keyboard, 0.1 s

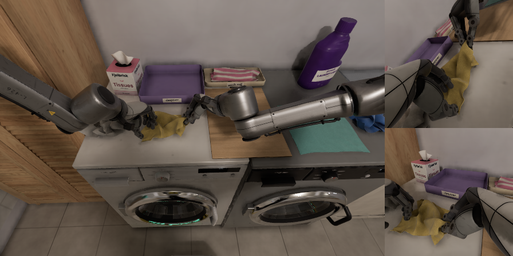R -20 482 460, -58 81 -9, -15 0 99, 0, tips 17 42 135, 26 53 135, 6 53 136, -11 51 132. L -163 500 424, 1 100 0, -47 0 -88, 35, tips 14 -26 134, 25 -77 135, 6 -77 135, -11 -78 131. Base. Head 0 49. Camera 551, 0 76 66, 100 0 0

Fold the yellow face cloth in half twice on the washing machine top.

L> a1 f4 q4 x1 thumb 0 2 0
